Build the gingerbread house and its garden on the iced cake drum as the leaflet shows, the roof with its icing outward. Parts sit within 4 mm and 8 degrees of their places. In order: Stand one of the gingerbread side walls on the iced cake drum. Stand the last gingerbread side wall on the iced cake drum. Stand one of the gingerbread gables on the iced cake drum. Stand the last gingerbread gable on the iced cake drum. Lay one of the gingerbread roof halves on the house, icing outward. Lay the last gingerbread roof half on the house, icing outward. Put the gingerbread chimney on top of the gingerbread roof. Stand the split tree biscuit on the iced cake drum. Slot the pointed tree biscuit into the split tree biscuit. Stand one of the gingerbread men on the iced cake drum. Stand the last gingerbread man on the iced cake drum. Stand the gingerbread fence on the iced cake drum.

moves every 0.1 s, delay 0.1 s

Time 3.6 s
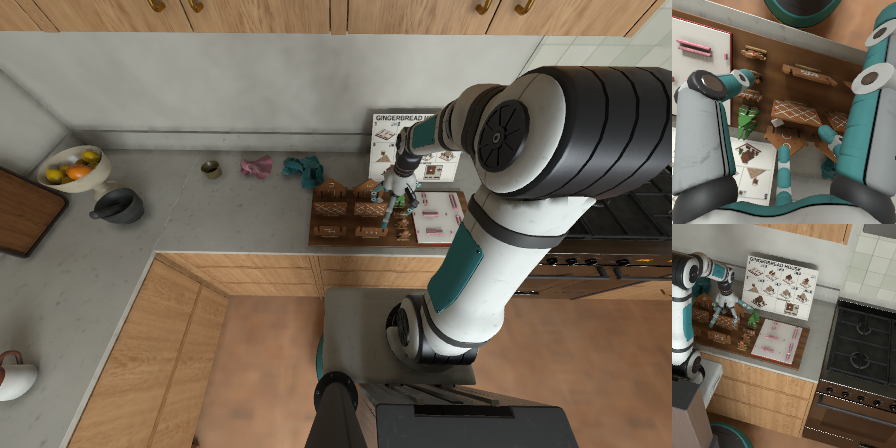C559 R545661369501600500426501567099t500437647i613463629m532545647r468545647l387463629e544533290

R491515494501518500500t500508500m493491500r507491500
R491515493500518500500t500508500m493490500r507490500
R491514493500518501500t500510500m493490500r507490500
R491513493500518501500t500510500m493490500r507490500
R492513493500517500500t500511500m493490500r507490500
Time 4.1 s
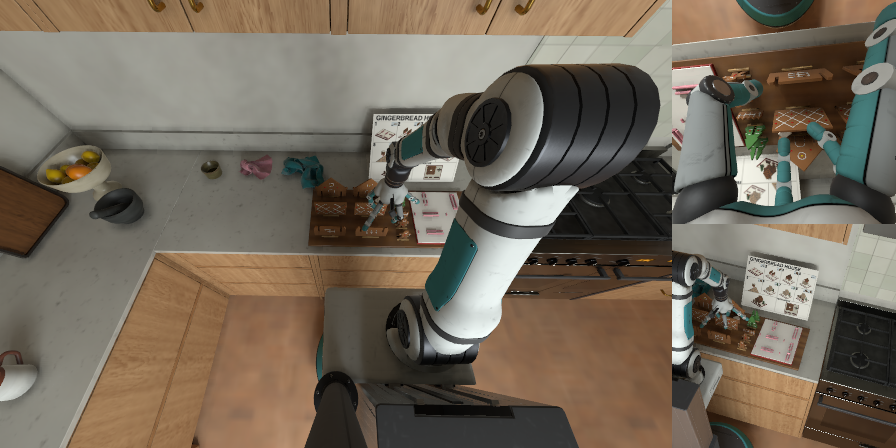C559 R539670366500600500453500588068t500450647i613463629m522531647r478531647l387463629e542535294

R491515493500517500500t500511499m496495499r504495499
R490517493501518500500t500511499m496495499r504495499
R491517493501518500500t500511500
R492517493500518501500t500511500m498497500r502497500
R493517493500516501500t500502499m498497499r502497499
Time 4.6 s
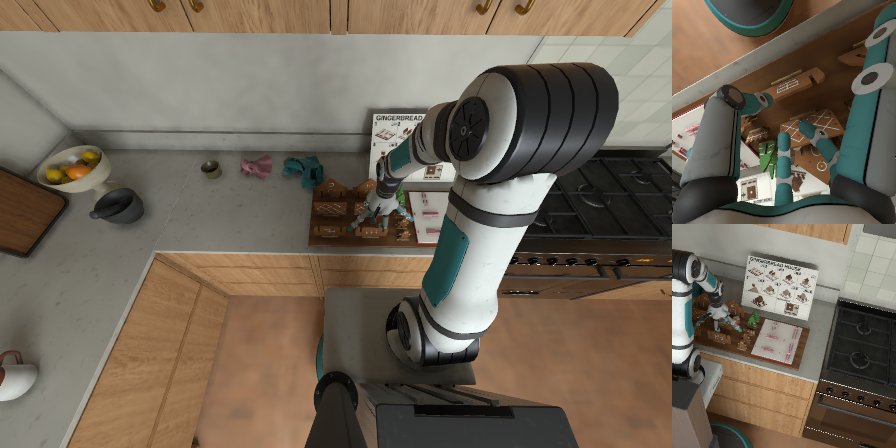C559 R534679363501600500485500599042t500468647i613463629m516522646r484522646l387463629e540536298

R495515495500513500500t500508496i497501502m494491496r506491496l503501502
R497509496500507500500t500502500i500501500m500500501r500500501l500501500
Rt500503500i499500500m499499500r501499500l501500500
Rt500508498i496501503m497495498r503495498l504501503
Rt500499501i501499499m502502501r498502501l499499499
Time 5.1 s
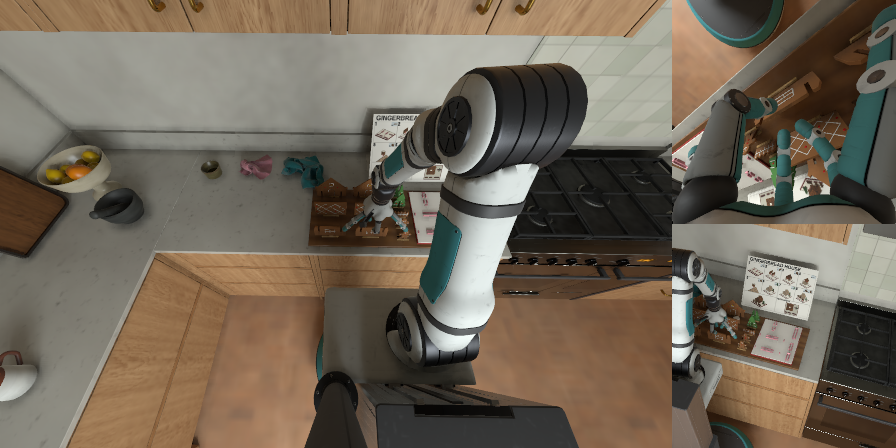C559 R532684361500600500500500600029t500476645i610464631m513518645r487517645l390464631e539538302

Rt500498502
hold
Rt500499501r498503501
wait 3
R502499498
hold
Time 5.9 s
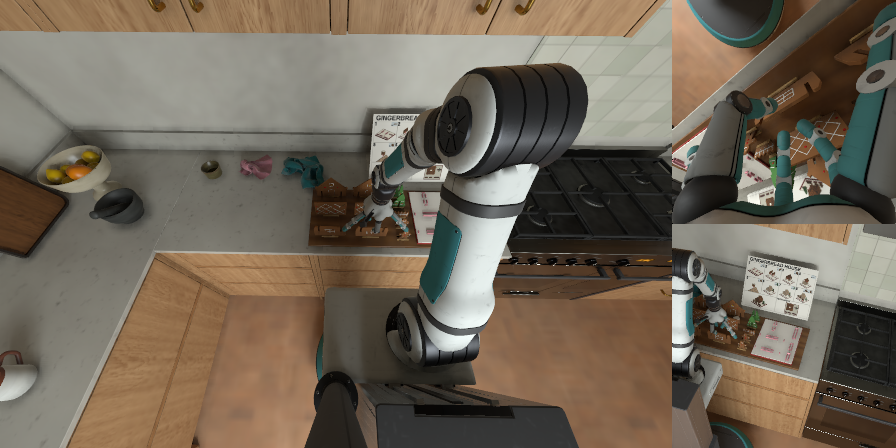C559 R532684361500600500500500600036t500474647i612463629m515520647r484521647l388463629e539538303

R502498498
hold
hold
hold
R501507501500501500500t500504500m498497500r503497500
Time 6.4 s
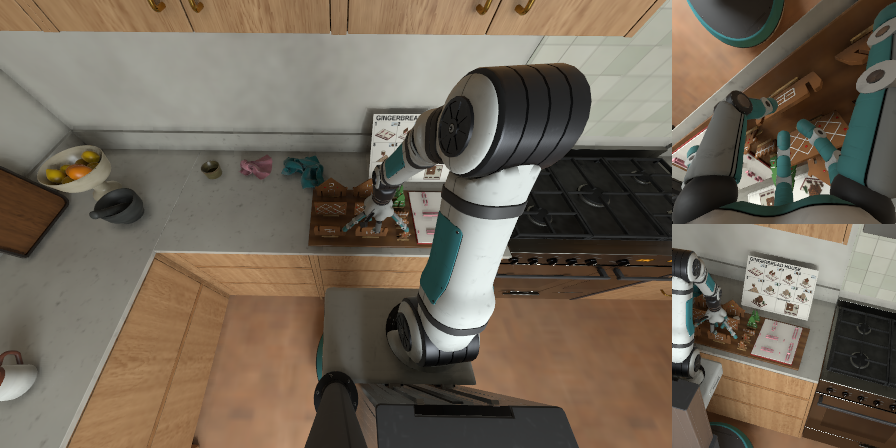C559 R532684361500600500500500600036t500474647i612463629m515520647r484521647l388463629e539538302

R501515502t500505500m497496500r503496500
R501520502t500505500m497496500r503495500
R501520501501500501500t500505500m497496500r503495500
R501517500t500505500m497496500r503495500
R501512499t500505500m497495500r504495500
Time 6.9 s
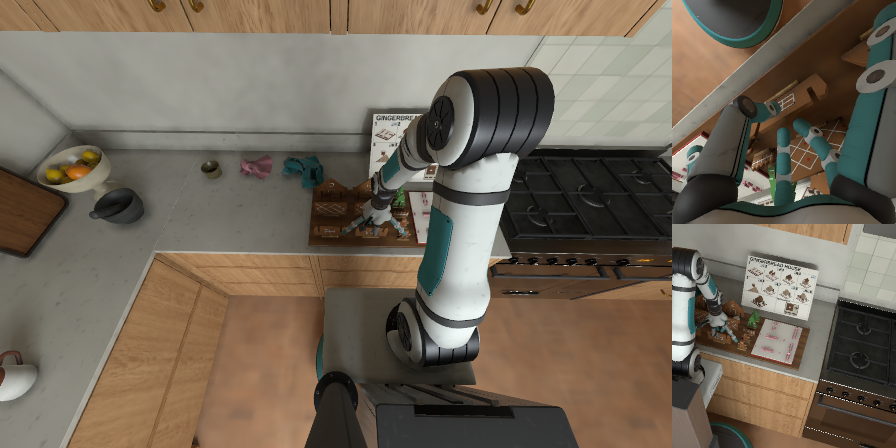C559 R532693362500600500501500600023t500480647i612463629m512516647r488516647l388463629e538542309

Rt500505500m496495500r504495500
R501501499t500505500m496495500r504495500
Rt500505499m496495499r504495499
Rt500506500m496495499r504495499
Rt500505500m496495499r504494500
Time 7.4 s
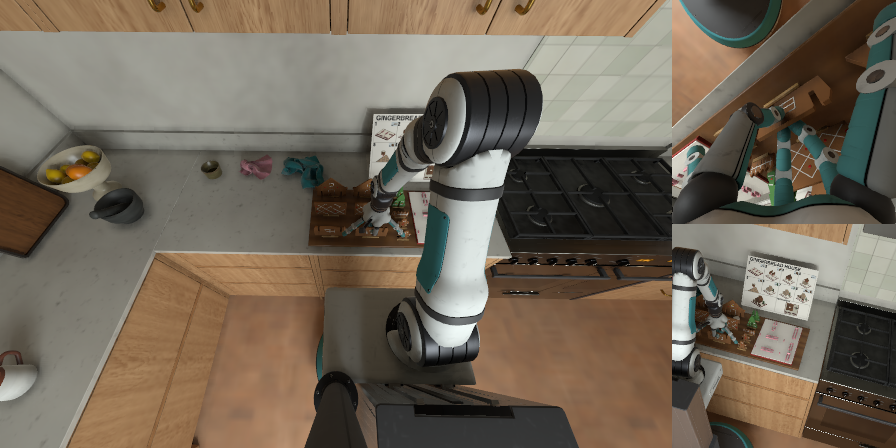C559 R532695362500600500501500600007t500488647i612463629m507509647r493509647l388463629e538544312

Rt500501500m497496501r503496501
Rt500508494i498501502m494493494r506493494l502501502
Rt500517487i495502505m490487488r511486487l505502505
Rt500523483i494502505m486483483r514482482l506502505
Ri494502505m487484485r513483484l506502505
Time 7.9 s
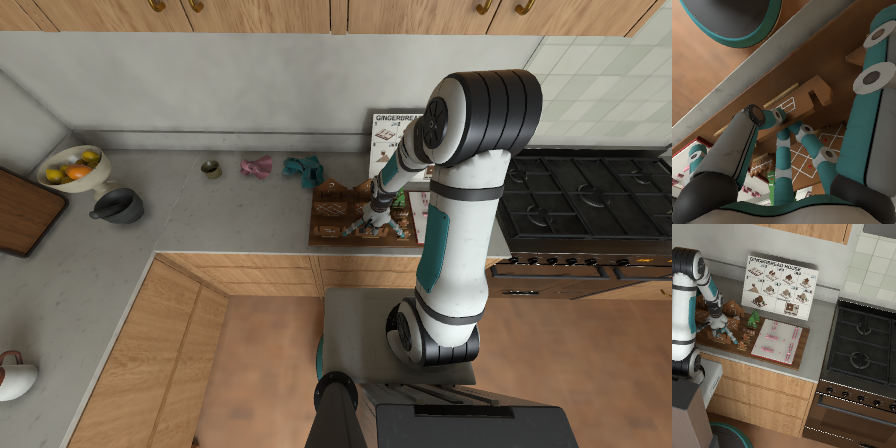C559 R532695362500600500501500600002t500491646i610464632m506507647r494507647l390464632e538544312

R501497499t500521486i494502505m487483486r513483485l506502505
R501491499i494502505l506502505
R502482500i494502504l506502504
R508470503i495502504l505502504
R517462505
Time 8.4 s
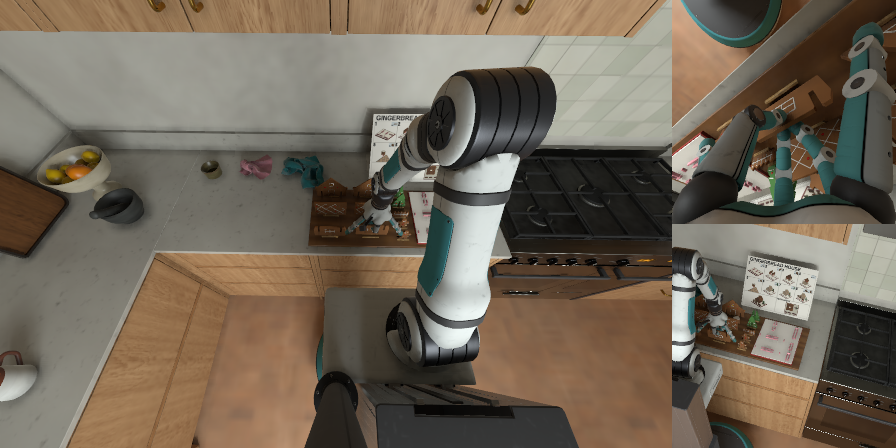C559 R533688363500600500501500600002t500491646i600467640m506507647r494507647l400468640e539540306

R531464510501500500500t500521485i496501503l504501503
R542471514i499500500r513483486l501500500
R549479516
R552486518501500499500
R553491518
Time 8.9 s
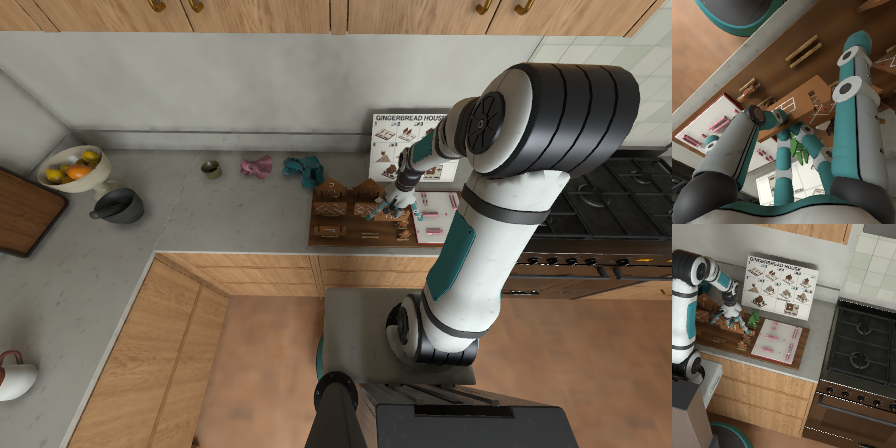C559 R552675370499600502501498600002t500491645i595469643m506507647r494507647l405469643e546537300

R553493517501500499500
R553497517
R552501517502500500500
R552506517
R551512516
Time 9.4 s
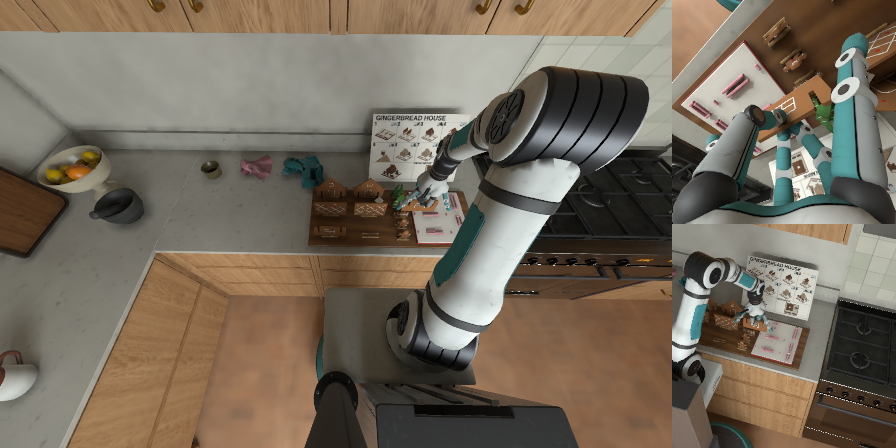C559 R580673380499600504501496600002t500491645i594469644m506507647r494507647l406469644e556541305

R545522514501500499500
R536529511
R522528506
R510523502501501499500
R502512500
